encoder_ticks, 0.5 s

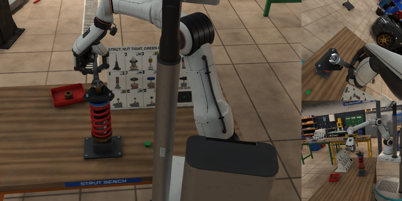R joints -45 20 83 2 78 -91, 416 474 1033, 4 -20 -98, -27 94 -20, 4, tips 25 47 156, 27 81 156, 9 64 90, -14 60 80, -31 59 73. Torso joints 465. Base. Camera -739 114 1861, 77 9 -63, 14 -99 2
1534,2280,2993,2076,2936,1017,4,25,47,156,27,81,156,9,64,90,-14,60,80,-31,59,73,465,0,0,2048

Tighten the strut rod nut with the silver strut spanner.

1532,2286,2984,2074,2948,1000,0,25,54,152,27,75,154,9,64,89,-14,61,79,-31,59,72,465,0,0,2048
